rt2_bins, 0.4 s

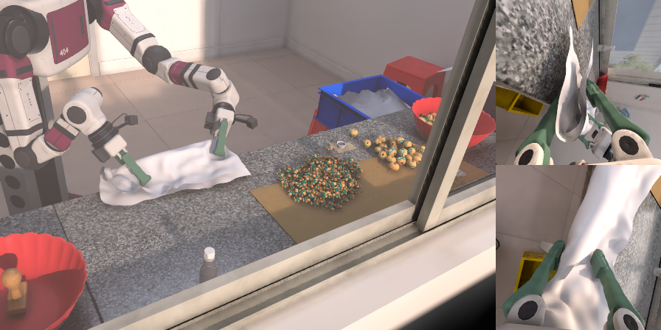R 424 -272 756, 60 7 -80, 64 -64 42, 46. L 590 -158 788, 17 -92 -36, 30 -30 91, 15. Camera 845 -1125 1433, -15 82 -56, 97 23 8

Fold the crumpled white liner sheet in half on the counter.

0 128 128 128 128 128 128 139 127 129 137 128 128 128 114
